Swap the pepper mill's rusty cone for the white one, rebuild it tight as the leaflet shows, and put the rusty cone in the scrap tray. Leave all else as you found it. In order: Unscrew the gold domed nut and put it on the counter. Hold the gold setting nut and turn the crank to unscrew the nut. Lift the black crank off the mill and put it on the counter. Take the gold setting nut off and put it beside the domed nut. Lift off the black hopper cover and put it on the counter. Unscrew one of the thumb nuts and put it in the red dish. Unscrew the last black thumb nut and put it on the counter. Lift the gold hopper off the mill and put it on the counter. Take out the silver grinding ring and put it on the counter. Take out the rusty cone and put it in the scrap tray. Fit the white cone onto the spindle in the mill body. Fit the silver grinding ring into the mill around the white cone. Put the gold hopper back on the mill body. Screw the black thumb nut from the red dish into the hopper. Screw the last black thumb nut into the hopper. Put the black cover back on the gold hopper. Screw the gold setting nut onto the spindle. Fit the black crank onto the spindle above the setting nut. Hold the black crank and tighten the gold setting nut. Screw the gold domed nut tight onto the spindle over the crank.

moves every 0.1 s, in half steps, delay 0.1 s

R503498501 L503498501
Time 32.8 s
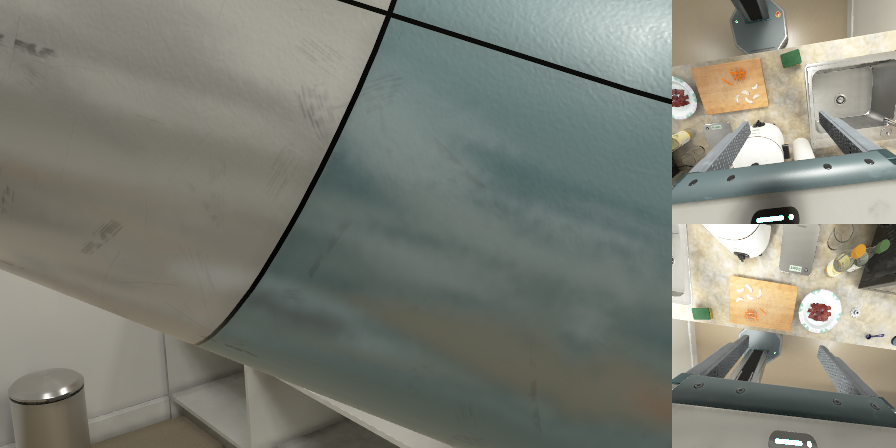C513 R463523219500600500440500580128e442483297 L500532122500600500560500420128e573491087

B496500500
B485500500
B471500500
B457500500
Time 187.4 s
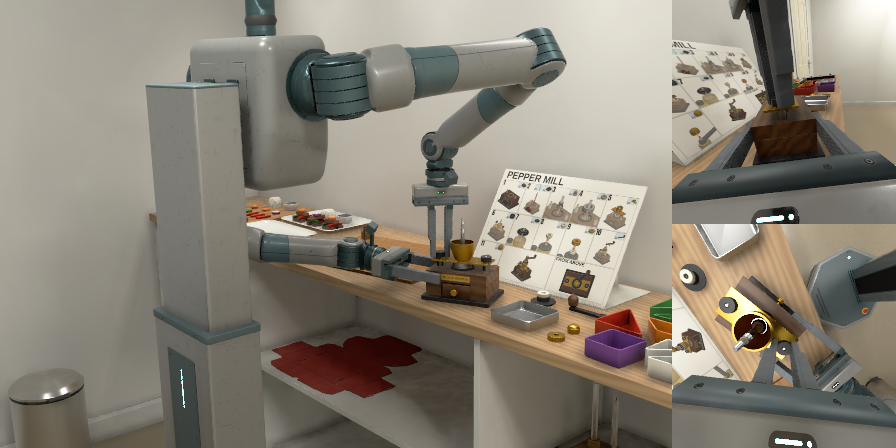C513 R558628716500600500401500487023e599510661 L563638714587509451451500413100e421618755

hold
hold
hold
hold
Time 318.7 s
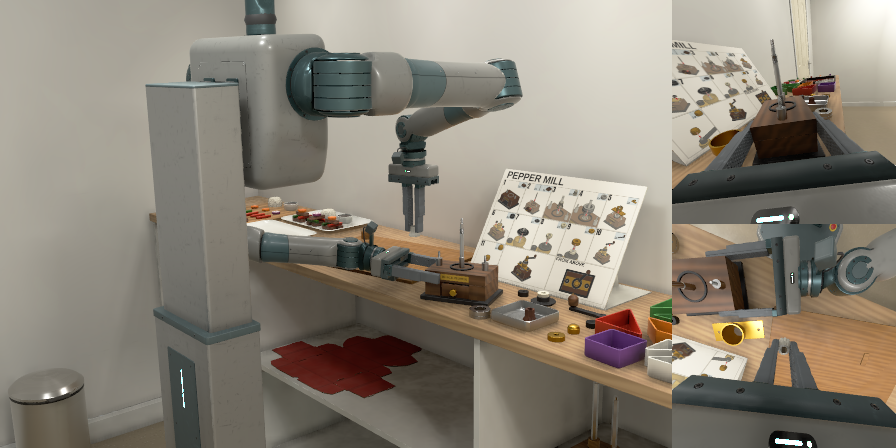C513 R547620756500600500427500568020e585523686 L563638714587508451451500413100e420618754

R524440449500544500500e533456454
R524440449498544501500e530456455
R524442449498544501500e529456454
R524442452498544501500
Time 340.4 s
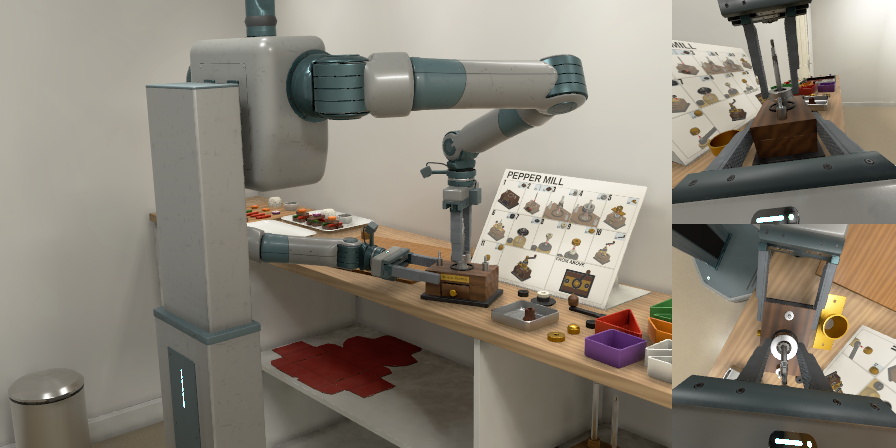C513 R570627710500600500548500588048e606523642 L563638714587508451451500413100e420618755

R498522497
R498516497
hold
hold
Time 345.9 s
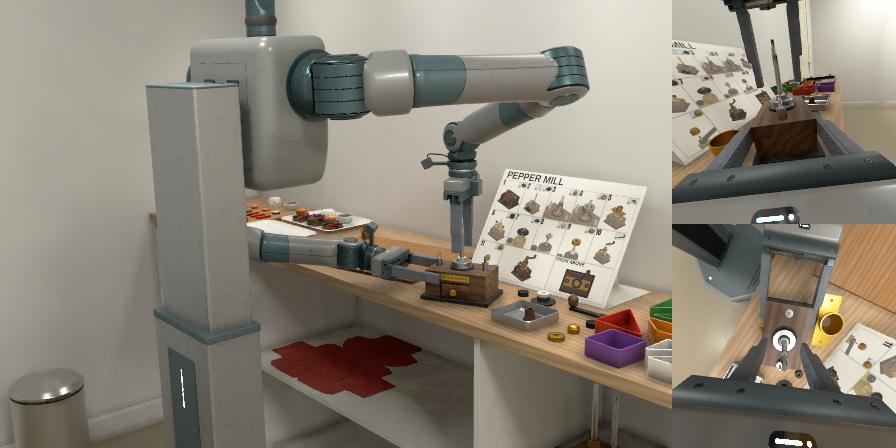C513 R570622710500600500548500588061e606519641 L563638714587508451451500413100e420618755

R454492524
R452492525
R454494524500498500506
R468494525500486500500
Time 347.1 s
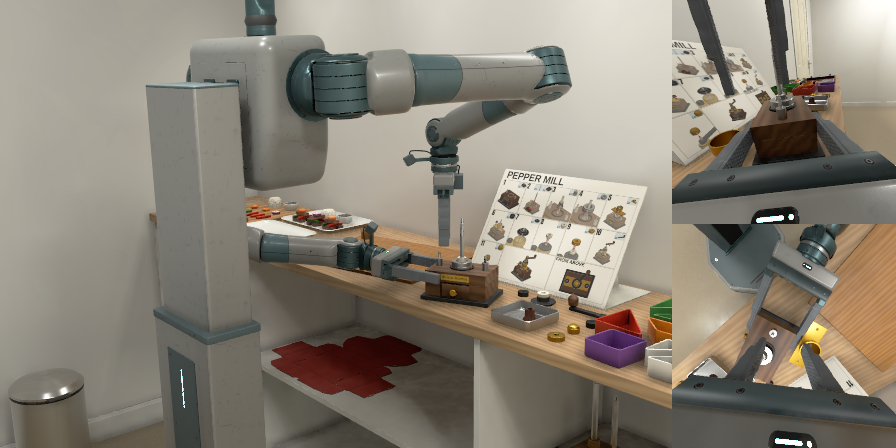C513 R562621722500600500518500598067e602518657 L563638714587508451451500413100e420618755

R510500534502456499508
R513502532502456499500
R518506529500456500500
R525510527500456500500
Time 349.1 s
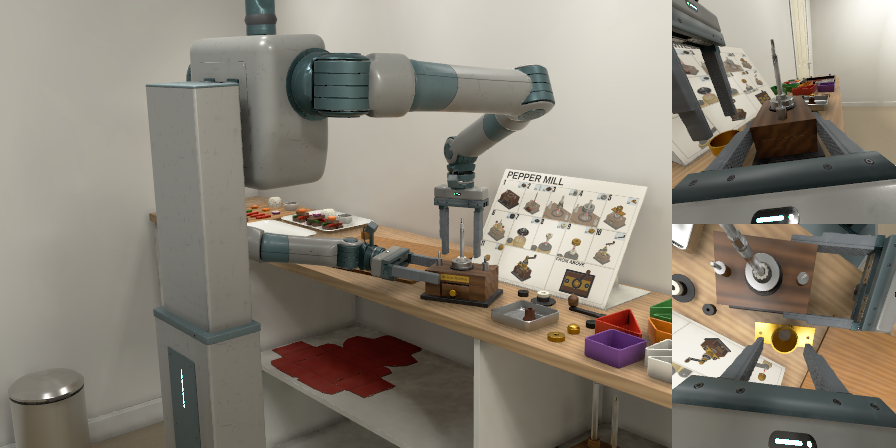C513 R575634739500600500415500552075e597528667 L563638714587508451451500413100e420618754

R499500498500498500500
hold
hold
R498526501
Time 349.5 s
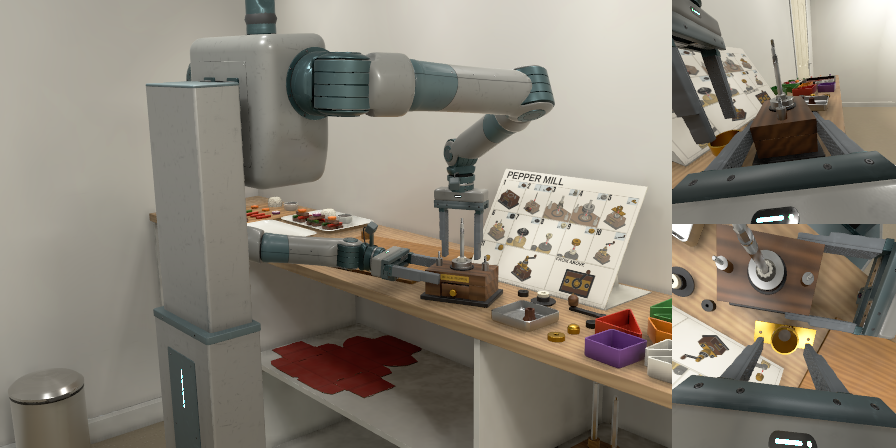C513 R575635739500600500412500548075e596528667 L563638714587508451451500413100e420618754

R498550501500500500493
R498560501
R498550501
R498532501
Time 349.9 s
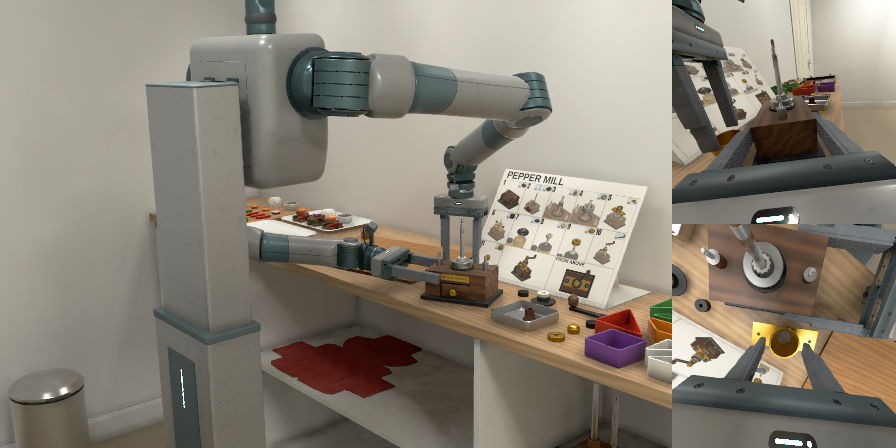C513 R575641740500600500412500548068e595532668 L563638714587509452451500413100e420618754

hold
hold
R499500498500500500475
hold
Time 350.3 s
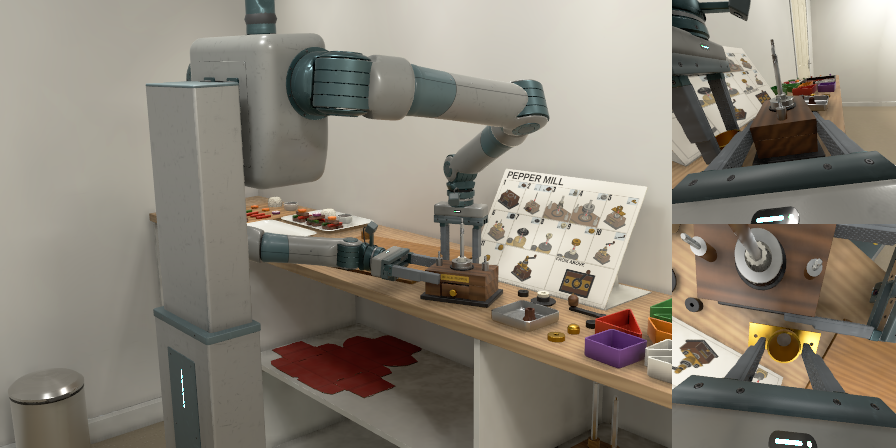C513 R575645740500600500412500548068e595535669 L563638714587508451451500413100e420618754

hold
hold
hold
hold
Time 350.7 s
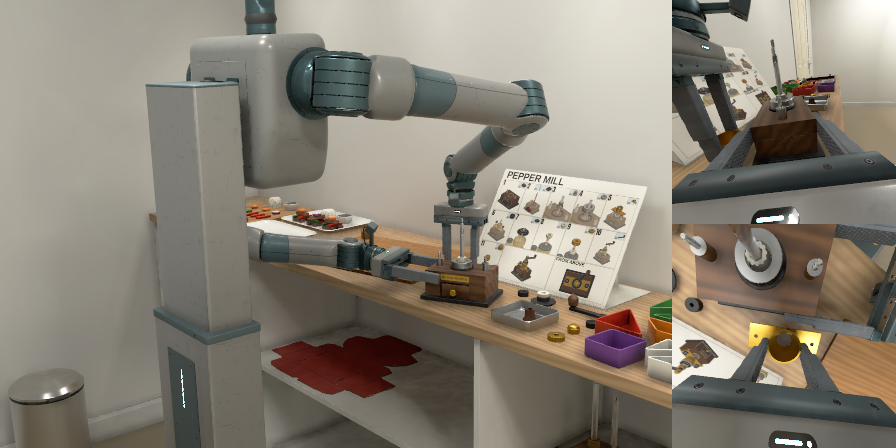C513 R575645740500600500412500548057e595535669 L563638714587508451451500413100e420618754

R498478497
R496452498e508466498
R497414495e515440489
R498384492e517424486
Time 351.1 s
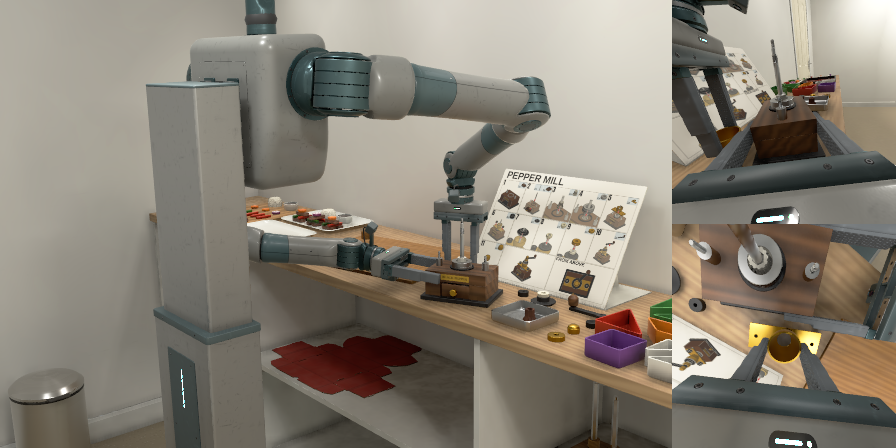C513 R575642740500600500412500548057e595534669 L563638714587508452451500413100e420618754

R498368492e516414479 Le503498501
R497364490e513414479
R496366481e515414469
R496370468e516416459
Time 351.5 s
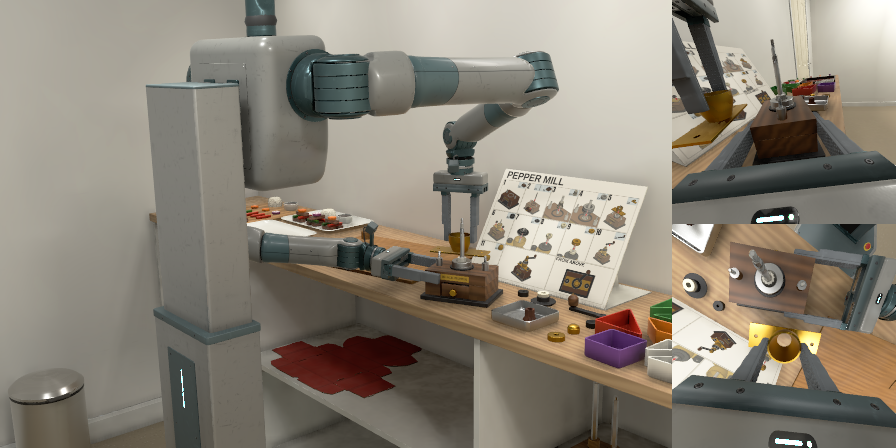C513 R574622739500600500412500548057e598521666 L563638714587508451451500413099e420618755

R494372457e516420452
R494380453e514424448
R495402446
R493426439
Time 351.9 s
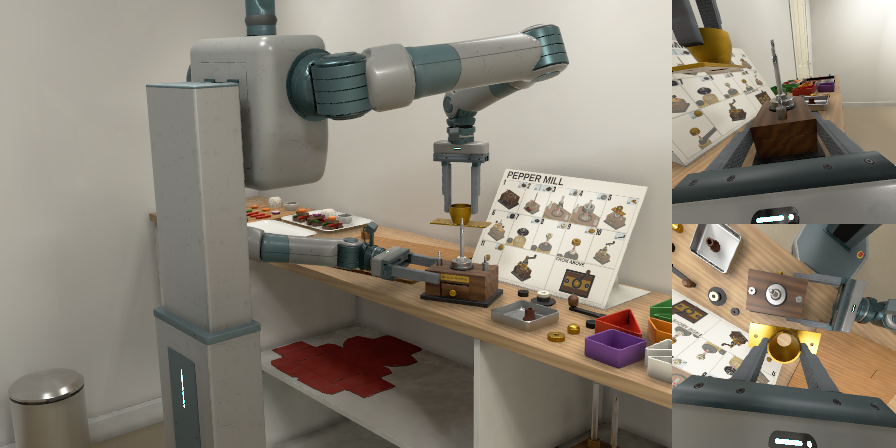C513 R574605734500600500412500548057e600507658 L563638714587508451451500413100e420618754

R494444432
R490456430
R489470428
R490482430
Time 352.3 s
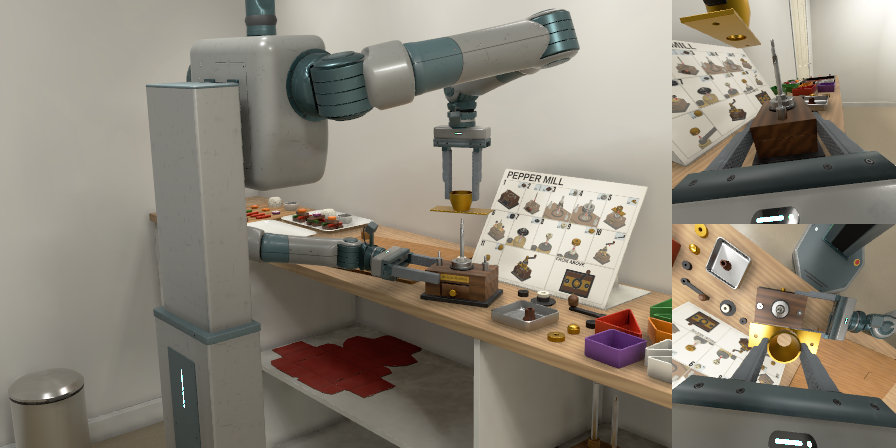C513 R573594723500600500412500548057e603501649 L563638714587508451451500413100e420618755

R492492429e512490445
R492498433e510492448
R493506451
R493516472
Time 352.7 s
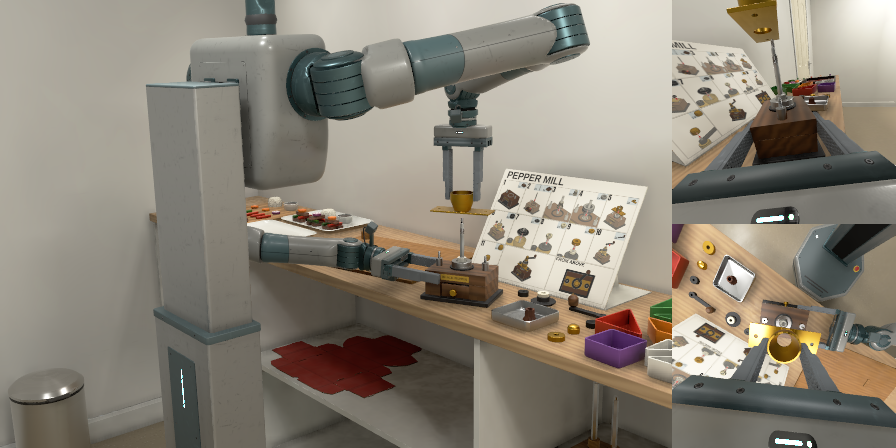C513 R572593713500600500412500548057e604498640 L563638714587508451451500413100e420618754

R494528490
R496542498
R497554499
R496560498
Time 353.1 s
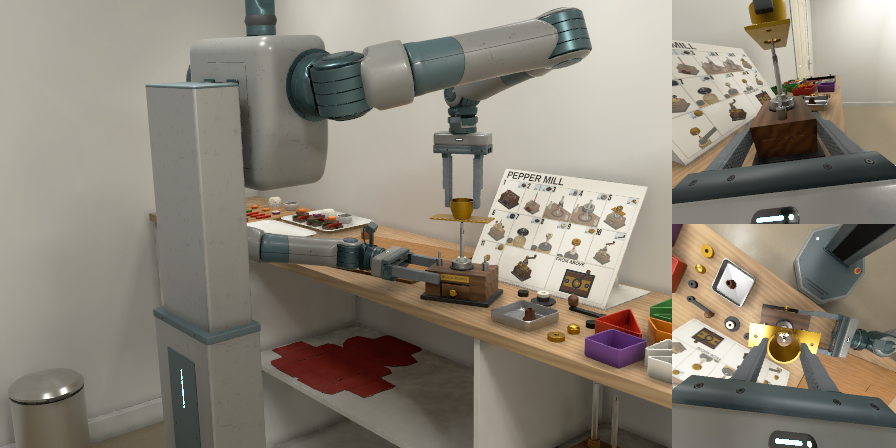C513 R571598710500600500412500548057e605501638 L563638714587508452451500413100e420618754

R496564498
R497564499
R497564499e500538516
R496560498
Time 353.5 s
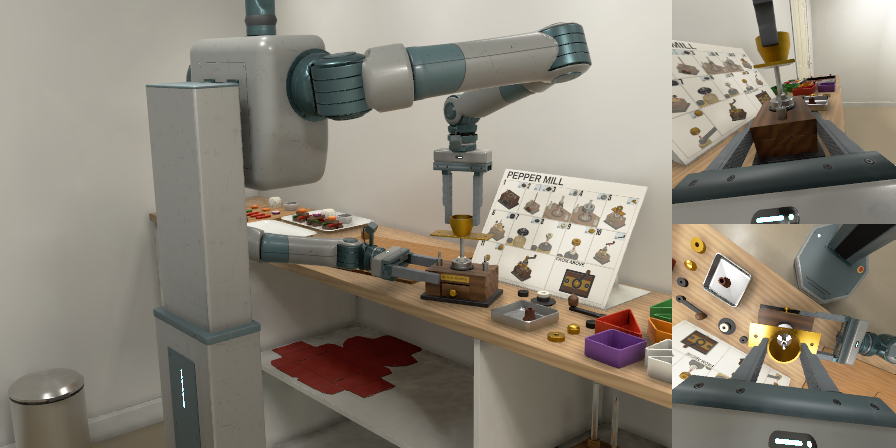C513 R571608710500600500412500548057e606507640 L563638714587508452451500413100e420618754

R498542497
hold
hold
hold
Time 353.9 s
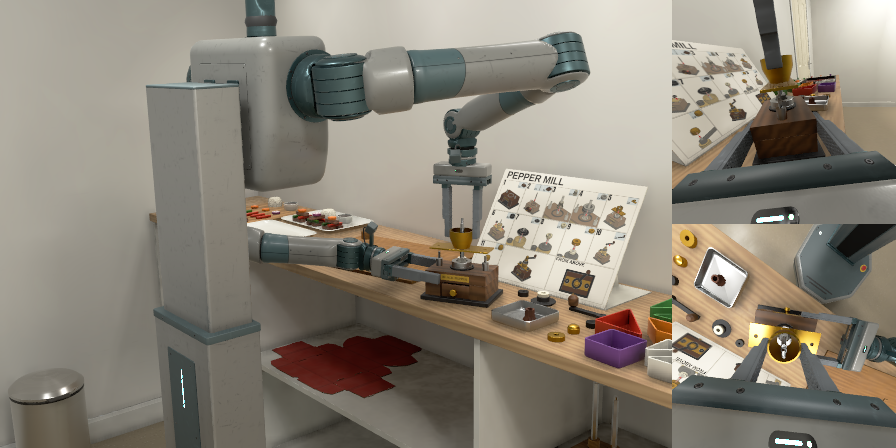C513 R571615710500600500412500548057e606512641 L563638714587508452451500413100e420618755

hold
R498502501
R501506502
R502510503
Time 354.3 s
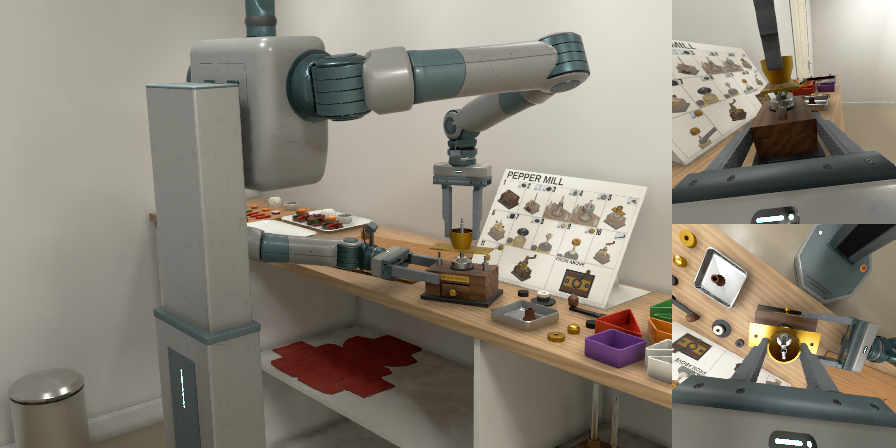C513 R571615710500600500412500548057e606512641 L563638714587508451451500413100e420618755

R502512503
R499512503
R498512501
R498512501
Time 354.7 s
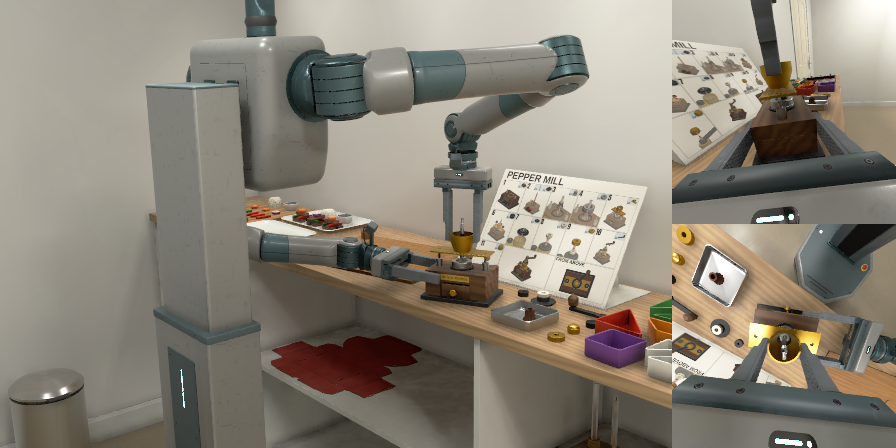C513 R571617710500600500412500548057e606513642 L563638714587509452451500413100e420618755

R498510501
R498510501
R500508500
R500506500
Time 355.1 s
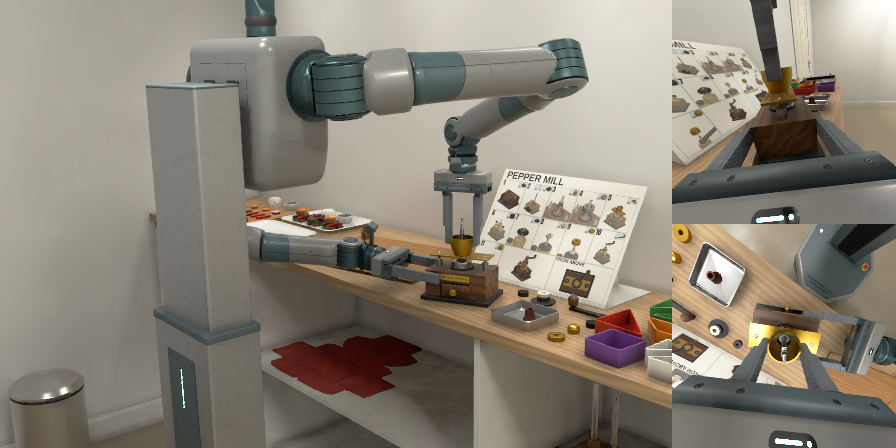C513 R571619710500600500412500548057e606515642 L563638714587509451451500413100e421618755

hold
L500498500
hold
R497498499
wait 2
R497502499
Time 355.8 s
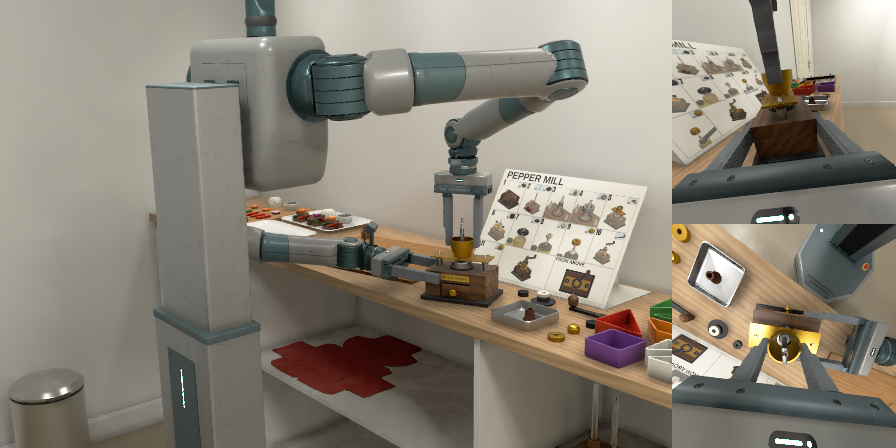C513 R571620710500600500412500548057e606516643 L563638714587509451451500413100e420618755

R499504498
R499508498
R499508498
R499508498
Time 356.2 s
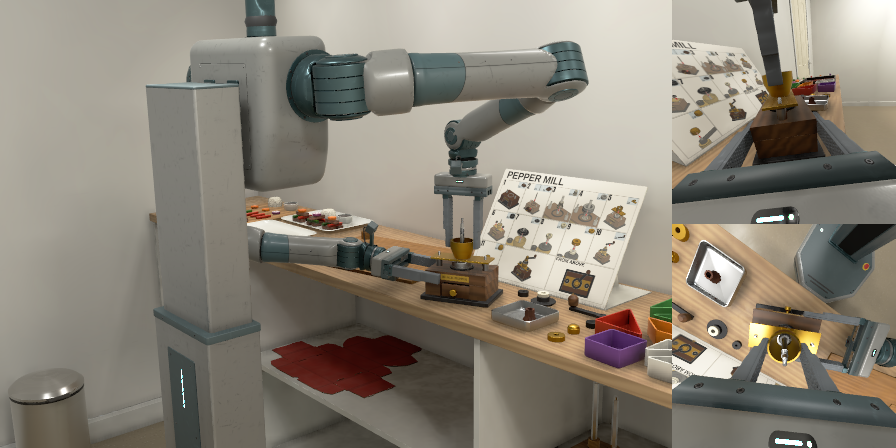C513 R571621710500600500412500548057e606516643 L563638714587509451451500413100e420618755

R499506498
R499504498
hold
hold
R496504498
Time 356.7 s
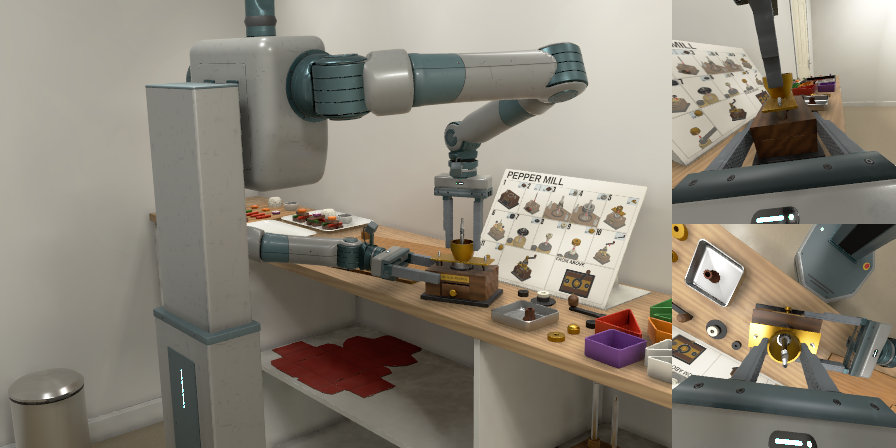C513 R571622710500600500412500548057e606517643 L563638714587509452451500413100e421618755

R496504498500500500515
hold
R496502498
hold
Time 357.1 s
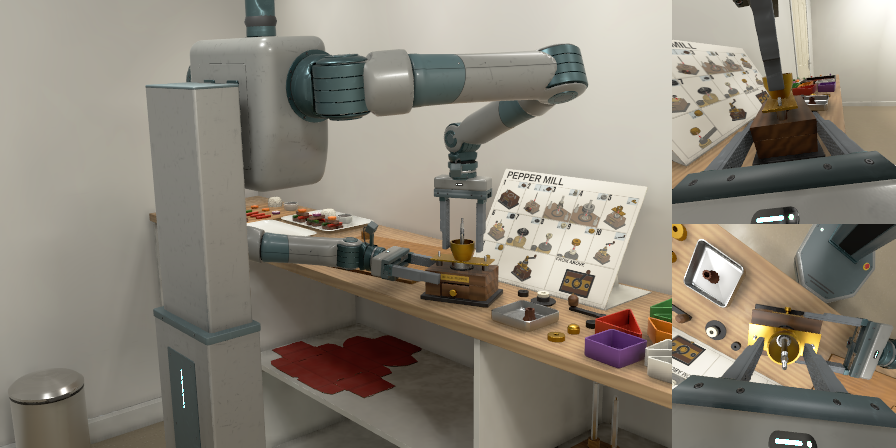C513 R571623710500600500412500548072e606517643 L563638714587509452451500413100e420618755

hold
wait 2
R499462498
R501426497
R501388497e499426482
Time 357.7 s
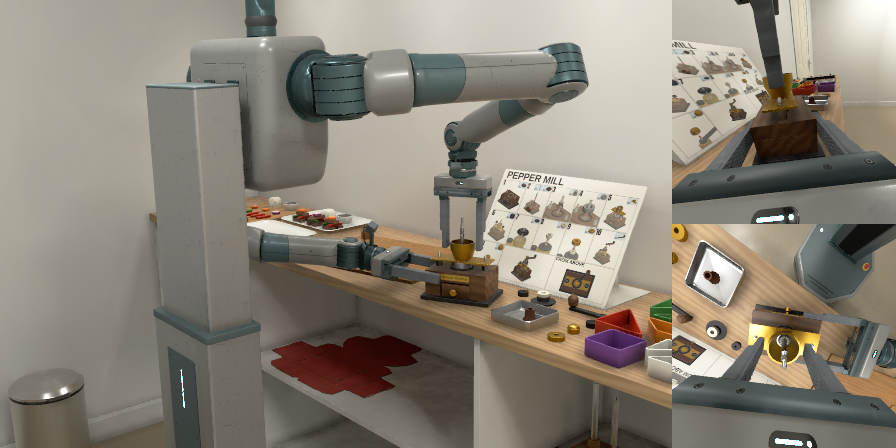C513 R571620710500600500412500548072e606517642 L563638714587509451451500413100e420618755

R503376494500500500494
R528396468
R557434442500500500496
R579478421
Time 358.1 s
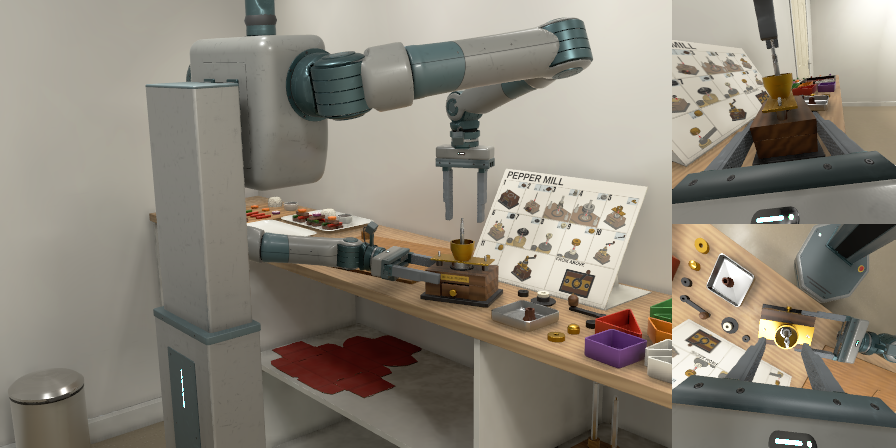C513 R573603708500600500412500548062e606505638 L563638714587508451451500413100e421618755

R589510413500500500496e510508391
R589530410e506518398
R590538412500500500496e503522400
R589540413
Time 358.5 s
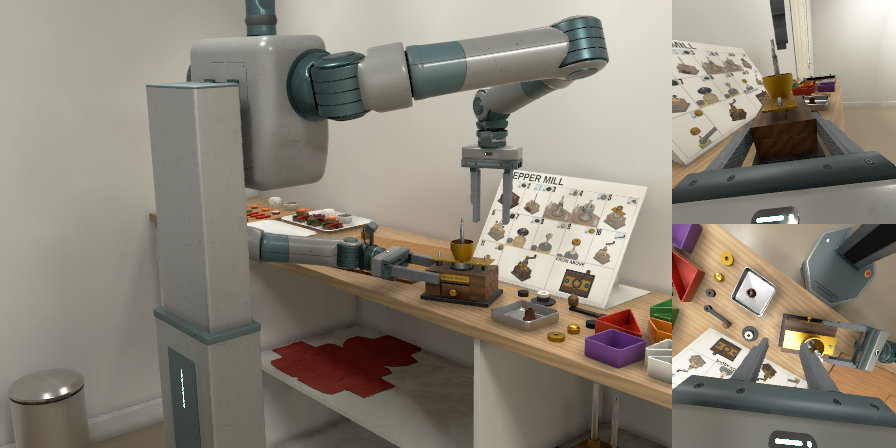C513 R587604695500600501412500548054e607505620 L563638714587508452451500413100e420618755

R589542413499500498496
R587542414499500498500
R585544415
R582548417
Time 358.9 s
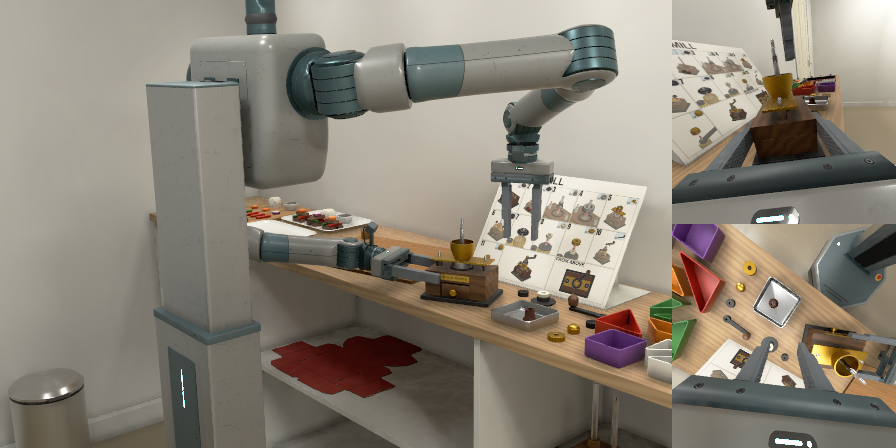C513 R601611681500600500412499548050e607509605 L563638714587508452451500413100e420618754

R577556420499500498495e490528441
R573562422e490528450
R572566425e491530459
R572566425e492532461
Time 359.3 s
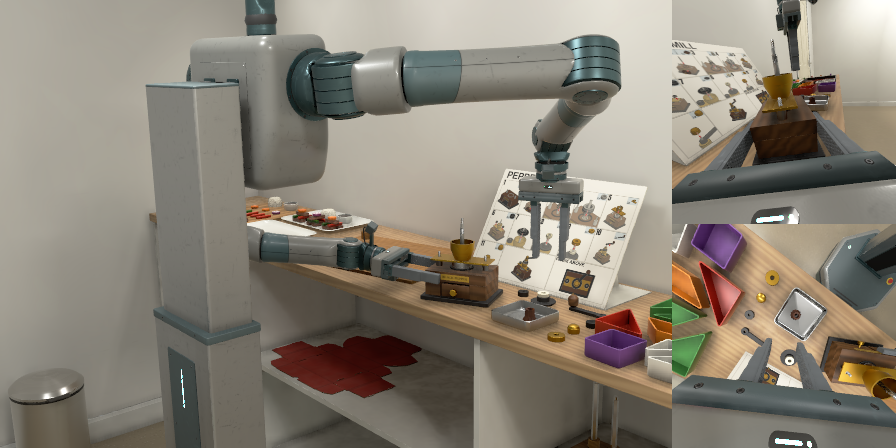C513 R613620669500600500412500548045e605514594 L563638714587509452452500412100e420618754

R572564427500500500495e492532465
R572564425e491532468
R568566429e493532479
R549568449
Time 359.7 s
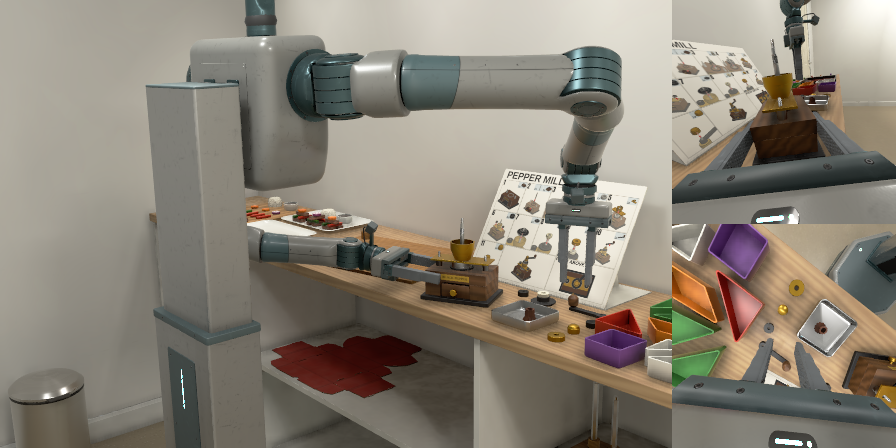C513 R625631657499600500412499548040e604519588 L563638714587509452452500412100e420618755

R527568471
R510550490
R501528497
hold
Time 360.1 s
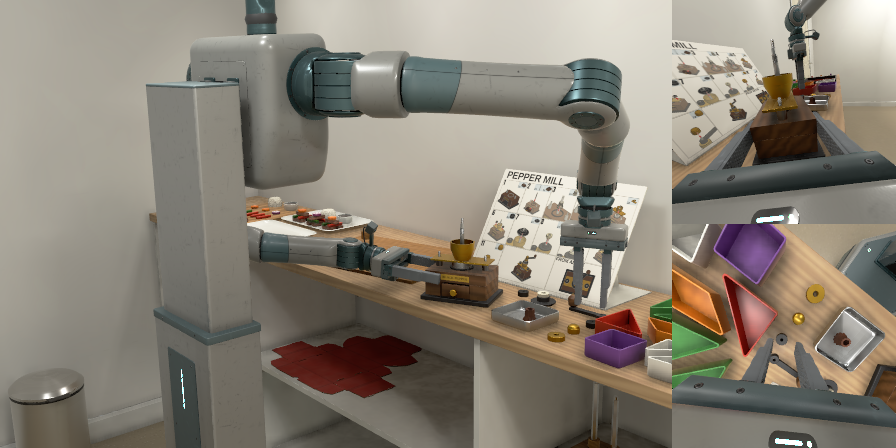C513 R630641652499600500412499548040e603524588 L563638714587508452452500412100e420618754

hold
R497498499
hold
hold
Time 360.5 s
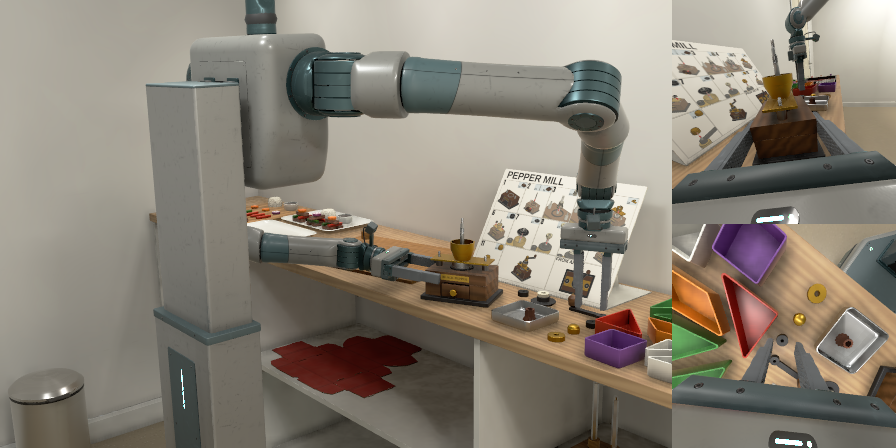C513 R630641652500600500412500548040e603525588 L563638714587508452452500412100e420618754

hold
R497496502
hold
R497496502
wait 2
R502522499
R505546497500500500503
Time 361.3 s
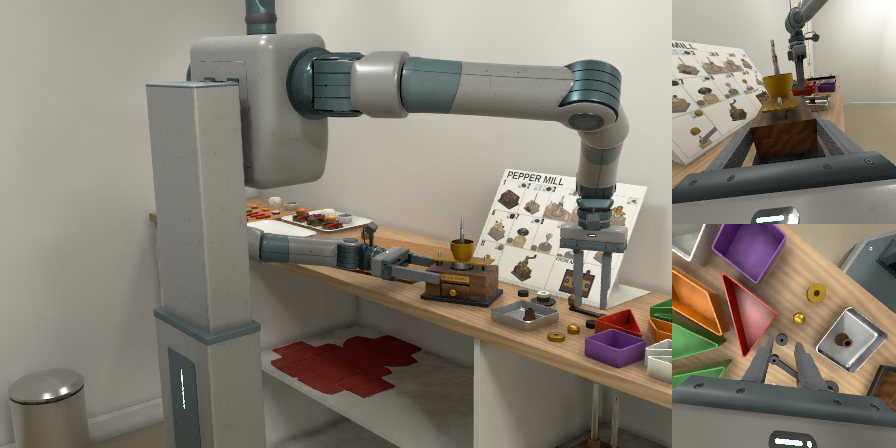C513 R630641652500600500412500548040e603525588 L563638714587508452452500412099e420618754

R504552495
R503542498500500500493
R499528498
R497522499
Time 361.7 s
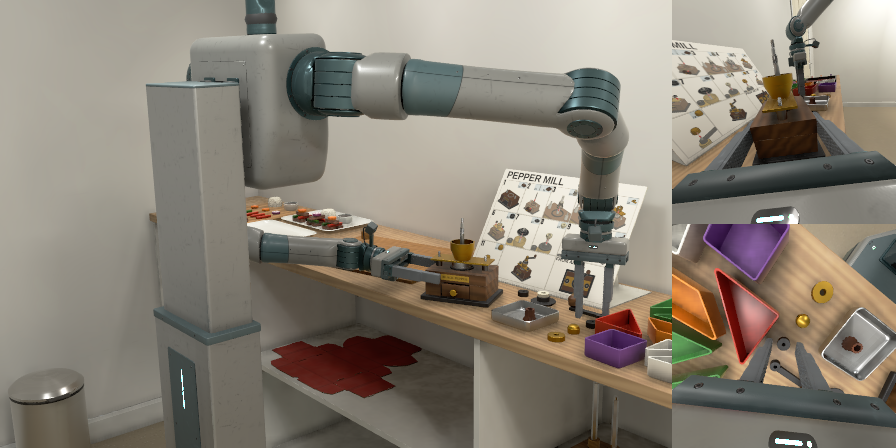C513 R631648652499600500412499548036e604528590 L563638714587508452452500412100e420618753

R497514499501500497500
hold
hold
R497498499500500500474
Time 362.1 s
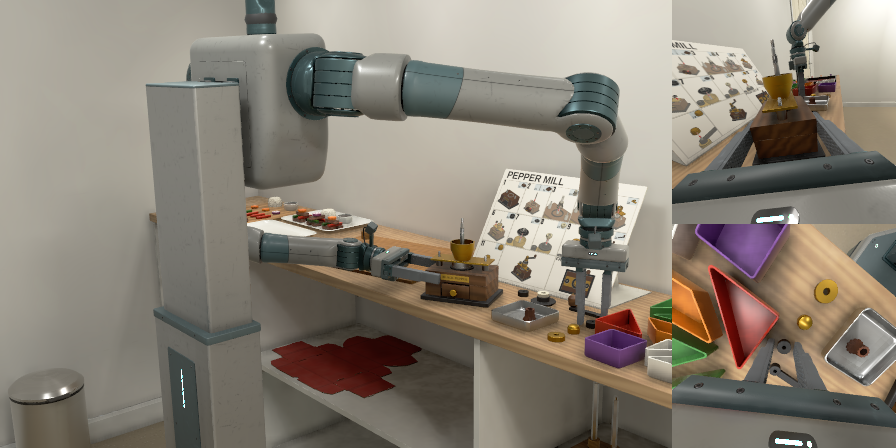C513 R631651652500600500412500548036e604530591 L563638714587508452452500412100e420618753

hold
hold
hold
hold
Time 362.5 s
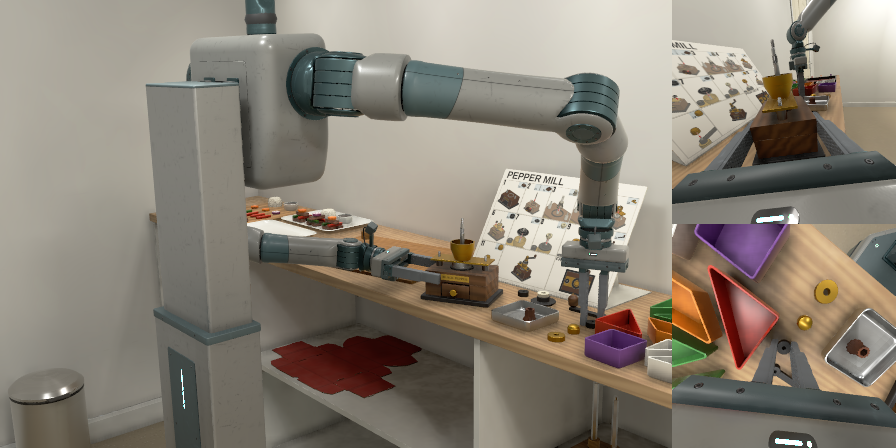C513 R631651651500600500412500548023e604530591 L563638714587508452452500412100e420618753

hold
R497474499e502482499
R496446500
R479412512500498500500
R458394524500492500500
R432400543500484500500
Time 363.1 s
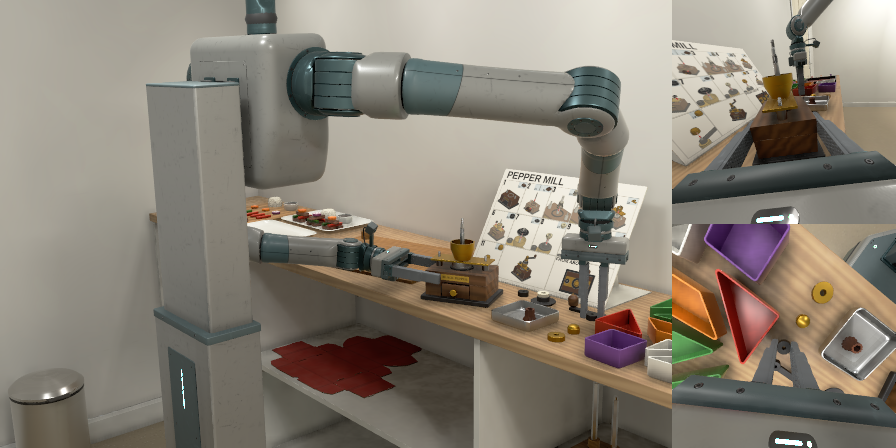C513 R630645652500600500412500547023e604526589 L563638714587508452452500412100e420618753

R414416555500476500500e505458509
R402430562498470501500
R397436565498468501500
R395438566498466501500
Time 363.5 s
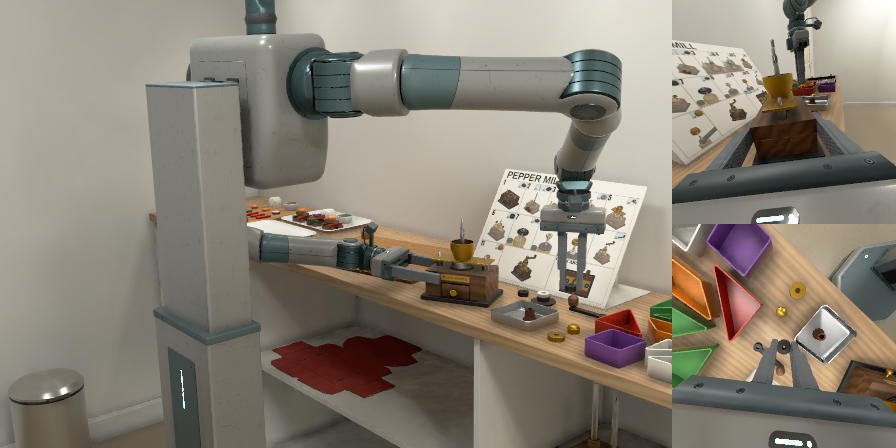C513 R619631659501600501407500538023e604519588 L563638714587508452452500412100e420618753

R394440569500466500500
R396440568500466500500e513468559
R393444567501466502500
R389458567499468503500
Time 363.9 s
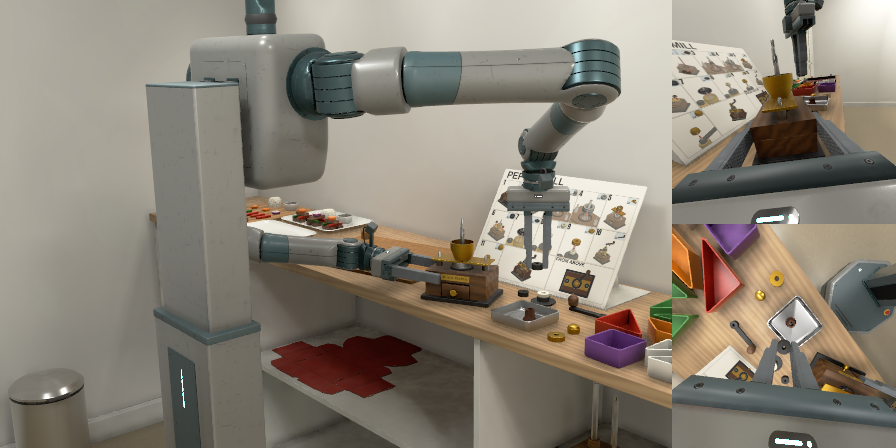C513 R603622670501600500402501520023e605515595 L563638714587508452452500412100e420618754

R383474569499468503500
R376484573498468501500
R374486574500468500500e506496621
R372488575500468500500e503496627 Le502502508
